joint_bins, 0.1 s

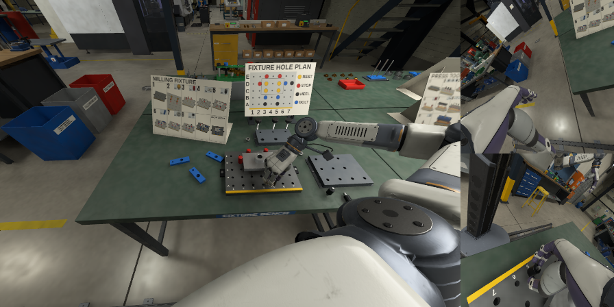R joints 56 91 -77 114 126 -64 -88, 337 -346 908, -2 6 -100, -8 99 7, 28, tips 15 25 124, 24 69 126, 6 69 125, -10 41 61, -22 40 55. L joints -9 75 46 119 80 -94 18, 412 464 1136, 0 0 -100, -100 0 0, 96, tips 15 12 123, 21 -106 124, 4 -106 125, -13 -107 122, -28 -104 102. Torso joints 704. Base. Head -28 47. Camera 121 -37 1416, 61 -32 -73, -47 -88 0

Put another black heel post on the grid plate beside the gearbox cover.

128 128 128 128 128 128 128 75 128 128 128 128 128 128 128 128 128 128 128 129 128 128 128 128 128 128 128 128 128 128 255 128 128 128 128 128 128 128 128 128 128 128 128 128 128 128 128 128 128 128 128 128
